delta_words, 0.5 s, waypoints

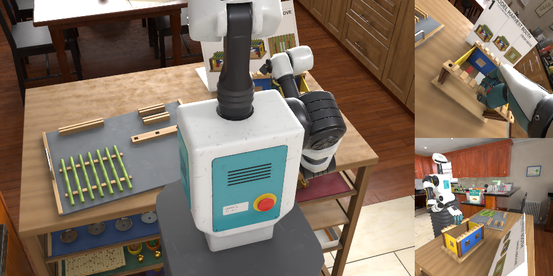R 222 912 1319, 2 100 0, -25 0 97, 14, tips 14 30 124, 20 60 125, 5 58 125, -13 55 122, -27 56 109. Base. Camera 1076, -1 64 77, 100 2 0

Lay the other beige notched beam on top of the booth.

R down 6 tipaway 0 close 14t501533485i499480491m500492496r501493497l500500500 B500500500
